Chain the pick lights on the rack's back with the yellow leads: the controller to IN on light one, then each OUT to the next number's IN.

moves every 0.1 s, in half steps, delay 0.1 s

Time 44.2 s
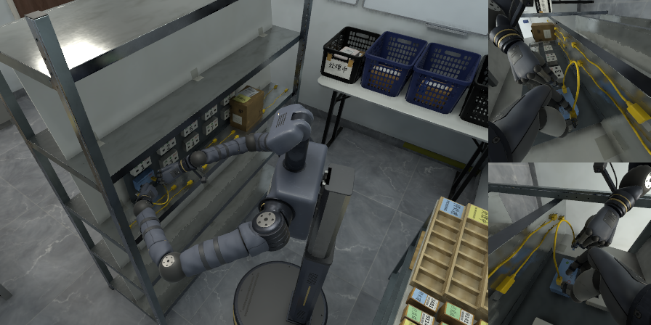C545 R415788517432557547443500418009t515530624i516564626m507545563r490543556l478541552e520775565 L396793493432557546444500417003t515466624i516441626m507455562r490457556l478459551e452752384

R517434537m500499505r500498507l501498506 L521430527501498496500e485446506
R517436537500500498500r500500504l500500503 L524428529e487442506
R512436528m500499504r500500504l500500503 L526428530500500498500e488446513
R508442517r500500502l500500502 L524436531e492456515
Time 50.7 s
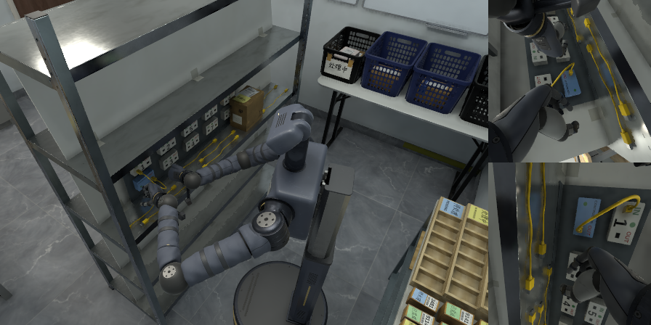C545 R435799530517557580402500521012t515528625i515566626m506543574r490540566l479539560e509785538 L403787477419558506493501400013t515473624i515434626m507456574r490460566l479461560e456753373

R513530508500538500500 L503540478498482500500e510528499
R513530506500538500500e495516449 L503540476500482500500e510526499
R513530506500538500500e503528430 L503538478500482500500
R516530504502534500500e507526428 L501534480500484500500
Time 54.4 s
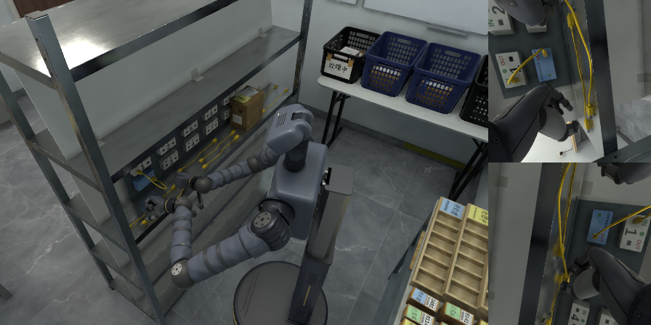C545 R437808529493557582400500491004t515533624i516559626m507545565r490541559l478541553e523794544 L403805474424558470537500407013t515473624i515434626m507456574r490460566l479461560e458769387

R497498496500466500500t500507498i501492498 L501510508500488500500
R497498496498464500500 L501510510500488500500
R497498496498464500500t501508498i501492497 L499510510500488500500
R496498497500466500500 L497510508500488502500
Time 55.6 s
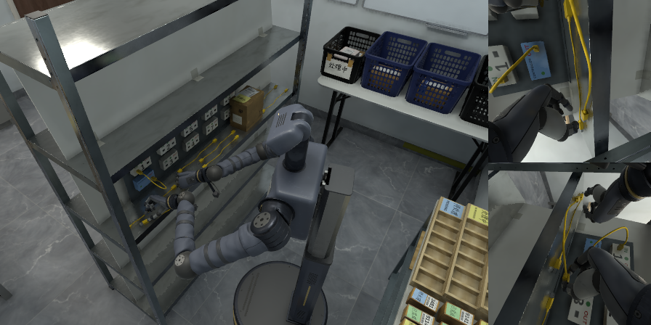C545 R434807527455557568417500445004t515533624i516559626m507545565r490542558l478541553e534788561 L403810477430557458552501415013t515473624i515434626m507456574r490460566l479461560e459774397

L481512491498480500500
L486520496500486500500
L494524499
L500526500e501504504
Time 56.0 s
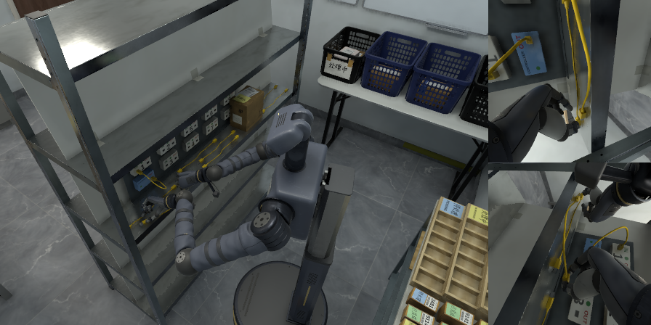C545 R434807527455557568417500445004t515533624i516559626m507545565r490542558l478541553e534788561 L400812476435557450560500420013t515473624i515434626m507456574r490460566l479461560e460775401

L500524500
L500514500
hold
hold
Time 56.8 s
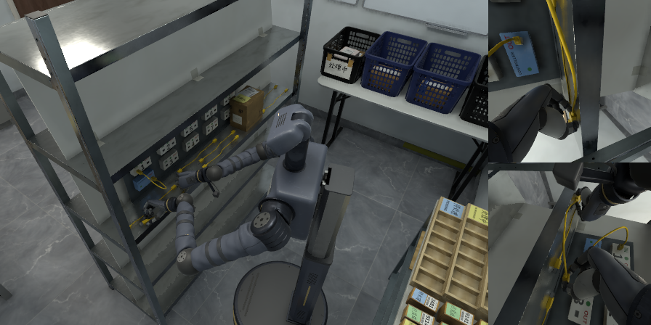C545 R434807527455557568417500445004t515533624i516559626m507545565r490542558l478541553e534788561 L400817476435557450560500420008t515470625i515439626m507456574r490460566l479461560e461776402

L500498500t500494500i501506500
L500492500t500495500i501507500
L500482500500502500500t501496498i501506498
L504474501500516500500t501491496i502511495m500500497r500500498l500500498
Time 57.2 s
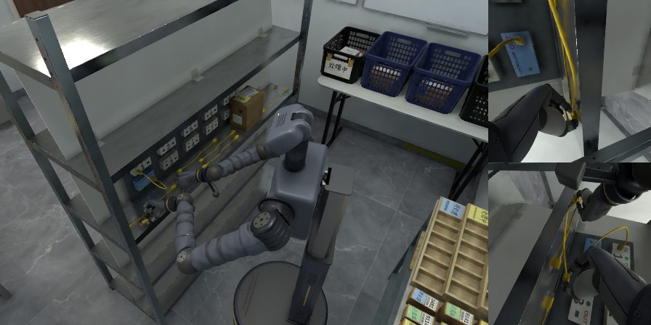C545 R434807527455557568417500445004t515533624i516559626m507545565r490542558l478541553e534788561 L400816476435557451560500420004t515468625i516441627m507456574r490460566l479461560e460776402

L506468501500530500500t502485494i503515493r500500497
L506468497500534500500m500500497l501500497
L506468497500534500500i502513495m500500497r500500497
L504480499500522500500m500500497r500500497l501499498
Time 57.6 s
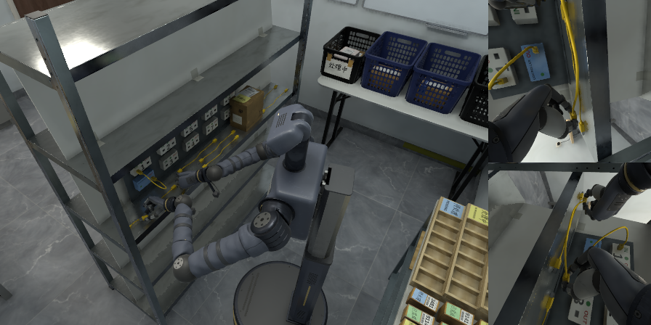C545 R434807527455557568417500445004t515533624i516559626m507545565r490542558l478541553e534788561 L401809476426557465542500409003t515467624i517443625m507456571r490460563l479461557e459772393

Lm500500497l500500498
Li502514495m500500497r500500497l500500498
hold
R500496500 L504494501502502500500t502486496m500500497r500499497l500499498
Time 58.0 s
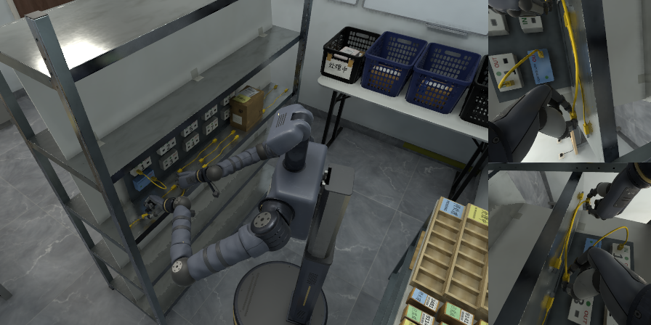C545 R434807527455557568417500445004t515533624i516559626m507545565r490542558l478541553e534788561 L401808476423557470536500407003t515467624i517442625m507456567r490460560l479460554e458770389

R497478504500494502500 L516460504502514500500
R494460511500488502500 L527422506500528500500m500500497l500499498e485452464
R492452515500486500500 L533404506500534500500r499499498l500499498e482438455
R492452515500488500500 L533404508502534500500e485440460
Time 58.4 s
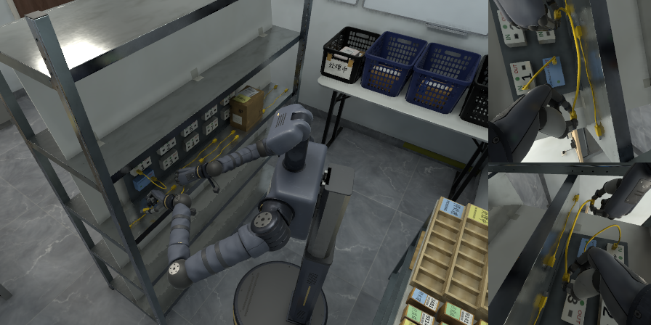C545 R433801528451557566420500440004t515533624i516559626m507545565r490542558l478541553e534786564 L405796478420557482522501403003t515467624i517442626m507456564r490459557l479459552e457765385

R490454515498488502500 L528408514502534498500
R490454515498486502500 L525412522502536498500m500499499r500498499
R490454513498486500500 L522422533502536500500
R490452513500486500500 L516434545502536500500
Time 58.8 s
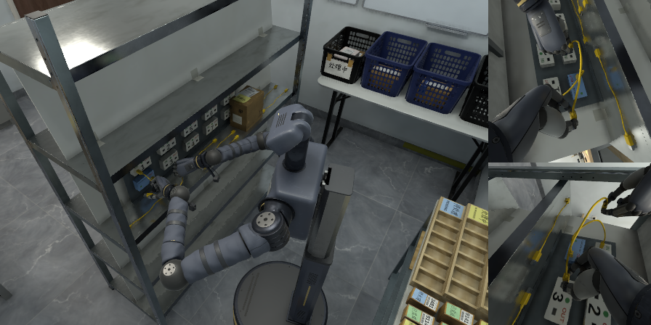C545 R430791531444557560426499433004t515533624i516559626m507545565r490542558l478541553e533779570 L412777483418557505496502400003t515467624i517442626m507455563r490457556l478459551e454753377

R490454513500486500500 L509452558502536500500
R490456513498486500500e500460528 L503468567502536500500
R490456513498486502500 L499484572502536500500
R490456515498486502500 L496498576502536500500
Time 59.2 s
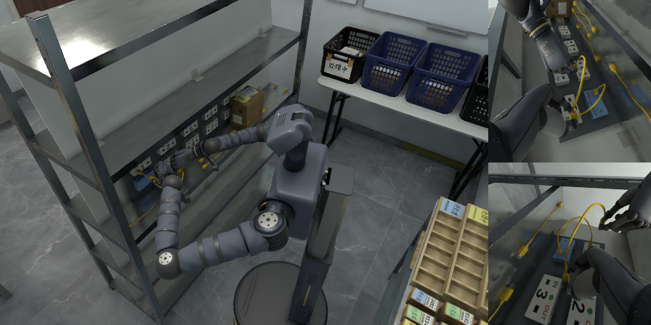C545 R428781534438558553434498425004t515533624i516559626m507545565r490542558l478541553e532771575 L413767497422557527469503405003t515467624i517442626m507455563r490457555l478459551e450743381

R492456515498486500500 L494516578502534498500
R494456513500486500500 L490526577502532498500
R486472516 L480522560502522500500
R475492521 L473510537
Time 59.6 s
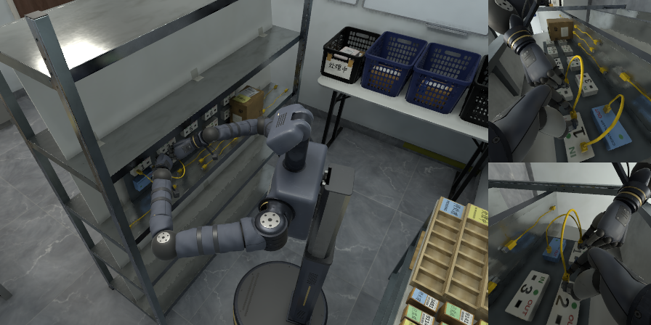C545 R426772536433557547442498419004t515533624i516559626m507545565r490542558l478541553e533763580 L411771515431557546447504415003t515467624i517442626m507455563r490457555l478459551e447737394

R478502513498498500500 L480506515e499498520
R490500503 Le499494508
L500498500
hold
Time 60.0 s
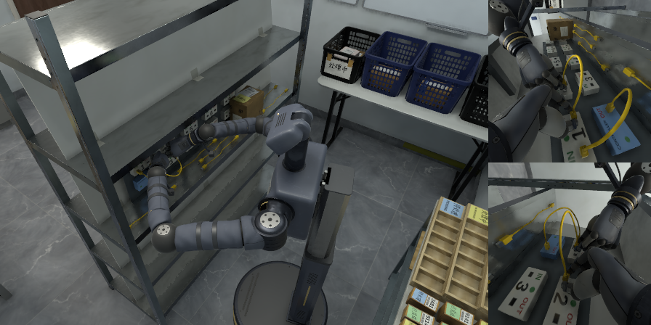C545 R422772539432558545443497418004t515533624i516559626m507545565r490542558l478541553e531761580 L408772518432556547445504416003t515467624i517442626m507455563r490457555l478459551e446736400

hold
Lt503486496
R500502502 L500502500
R497502506500500502500 L497504504502502500500
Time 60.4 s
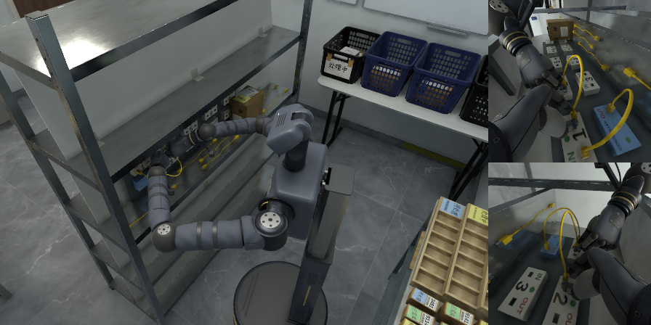C545 R422772539432558545443497418004t515533624i516559626m507545565r490542558l478541553e531762580 L408772518432556547445504416003t516467624i517442626m507455563r490457555l478459551e446736400

R497502508 L495504509502504500500
R493502509 L492504511
R491502509 L493502507
hold
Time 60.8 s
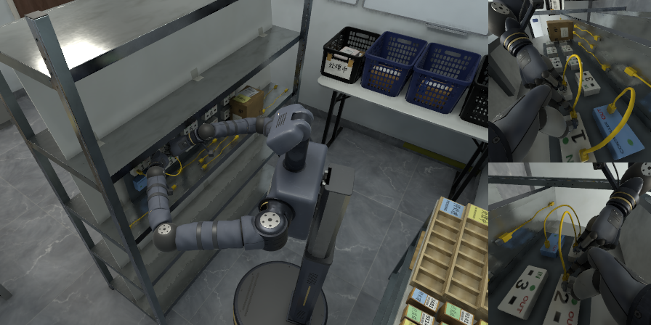C545 R421772540432558545443496418004t515533624i516559626m507545565r490542558l478541553e532762580 L407773520433556549444505417003t516467624i517443626m507455563r490457555l478459551e447737402

Rt500509498i502491498 L498500502
Rm500500499 L498500502
Rt500508498i501492498
Rt500509497i501490496
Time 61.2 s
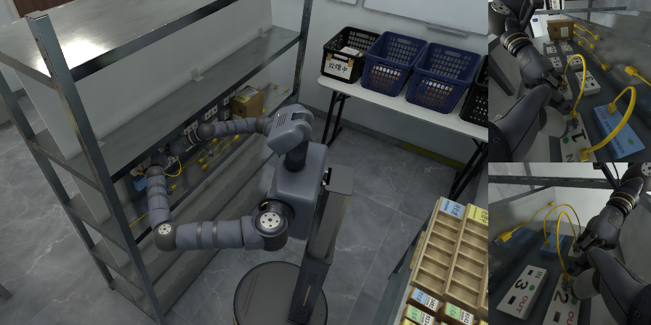C545 R421772541432557545443496418003t515534624i516559626m507545565r490542558l478541553e531762580 L406772520433556549444505417003t516467624i517442626m507455563r490457555l478459551e447738402

Rt500511497i501488496m500500499r500501499l500501499
Rt501516495i502484494 Lt502480493i502519492m500500501r500500501
R497500504t502525490i504476490 L498500502t504471487i505528486
R495500505t504532485i506469484 L493500505t504469486i506530485
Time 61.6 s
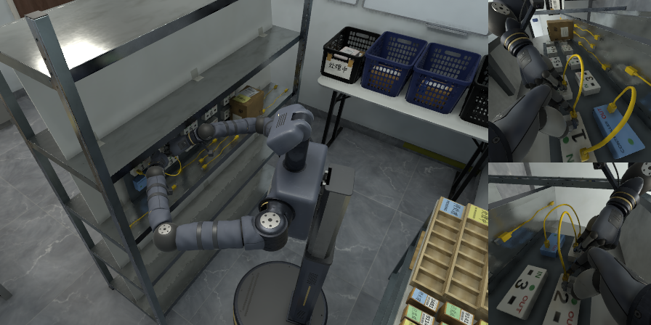C545 R421772541432557545443496418002t514534624i516558626m507545564r490543557l478542552e531761580 L406772520433556549444505417003t516466624i516443625m507455563r490457556l478459551e447738402

R491500507r500500499 L489500509t504469486i506530484
R486500512i506468483 L483500510i506531484m500500499r500500499
R481502520m500500499 L476502513
R479502523l500500499 L472504514
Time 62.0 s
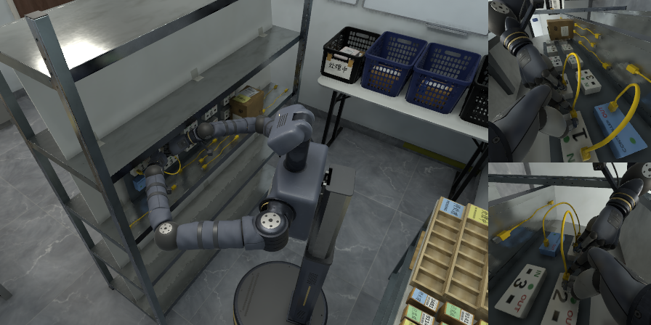C545 R420771541432558545443496418001t515535624i516558626m507545563r490543557l478542551e531761580 L405772521433556549444505418002t517466624i517443625m507455563r490457556l478459551e447738404

R478504527500502500500 L470504514500500500500
R476506529 L472506514
hold
R485504520 L479506509
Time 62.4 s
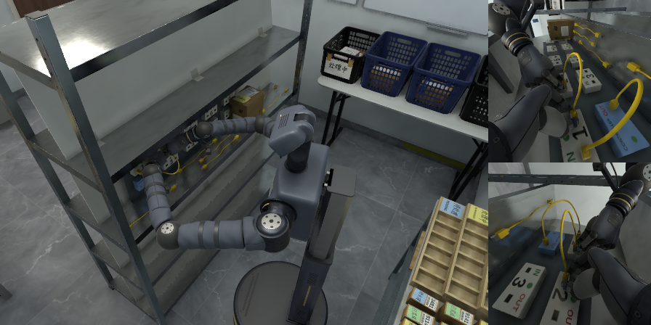C545 R418771542432558544443496418001t516535624i516559626m507545563r490543556l478542551e530761580 L404772522434556549443505418002t518465624i517442626m507455563r490457556l478459551e447740406

R492504511 L491504507
R500502502 L501504504
R502502498 L506504503e500488488
R503502496 L506502501e499488494
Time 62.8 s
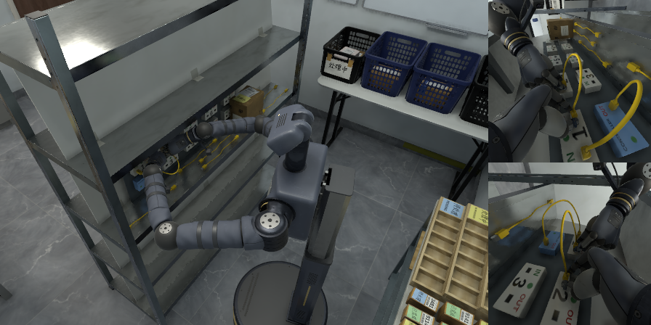C545 R419772542432558545443496418001t515535624i516558626m507545563r490543556l478542551e530761580 L404772521433556549443505418002t517466624i517443625m507455563r490457556l478459551e447739405

Rt504530487 L506502501
Rt503522491i505475489r500501499
Rt502514495i503483494m500500499
hold
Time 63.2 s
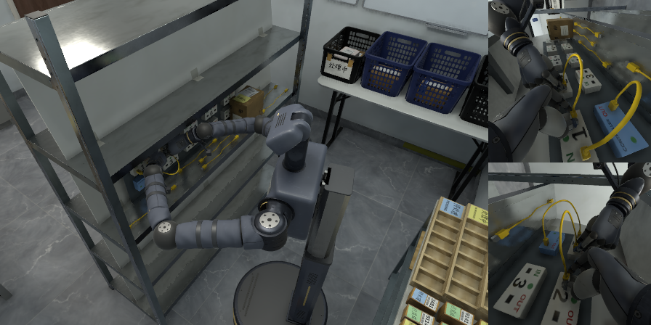C545 R419772542432558546442496419002t515535624i516558626m507545562r490543556l478542551e530761579 L404772521433556549444505418002t517466624i516443625m507455562r490457556l478459551e446738404

Rt503515495
Rt503514496i503485495 Lt503473489i505528486
R502500502t501506498i501493498 L504502503t501487496i502513495
R499500504t499500500i500501500 L502502502t500501500i500499500
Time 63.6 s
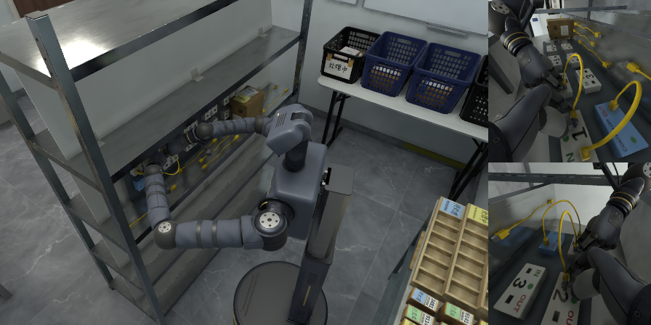C545 R419772542432558545442496418003t515534624i516559626m507545562r490544556l478542550e530761579 L404772521433556549444505418002t517466624i516443625m507455562r490457556l478459551e447738404

R506496499t500498500i499502500 L506496497t500501500i500498500
R517490492t500497500i499503500 L517490490t500502500i500497500
R537480483t500496500i499503500 L529478476t501503500i500497500
R554470475t500495500i499506499m500500503r500499502l500499501 L541468461t500505500i499493500m500500502r500501502l500501502
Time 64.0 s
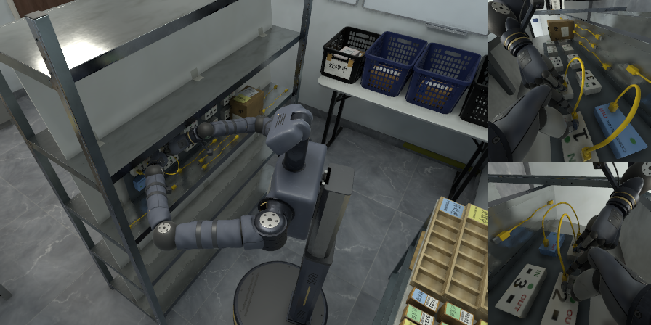C545 R421771541432558545442496418007t515532624i515563626m507545562r490544556l478542550e531761580 L407771520433556549444505418007t516469624i516440626m507455563r490457556l478459551e446737403

R566474476500508502500m500499504r500497504l501498505 L537472446500492500500t499504500m500501507r500502506l500502505
R569488483500518502500i500503499m500499508r500498504l501499504 L524486439498480500500t499502500i499496500m500501505r500501504l500501504
R567504485500526500500m500499504r500499507l501499506 L513494435498472498500t499500500m499501507r500503504
R561522480500532500500i500499500m500498505r500499505 L507504430498472498500m499500505r500502504l501500502
